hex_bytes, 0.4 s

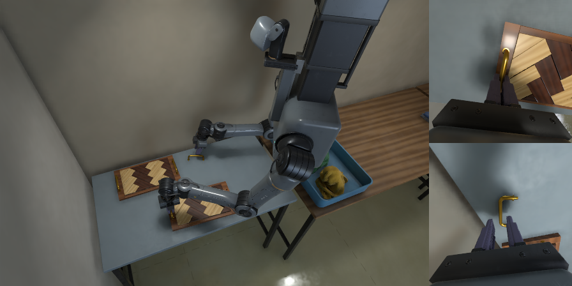R -56 1240 1033, -21 98 4, 19 8 -98, 28. L -175 1238 639, -1 100 -1, 95 1 31, 9. Camera 1305, 3 75 66, 100 -4 0

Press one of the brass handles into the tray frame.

8BB80885E753A389DDB47800800800800800800FFF
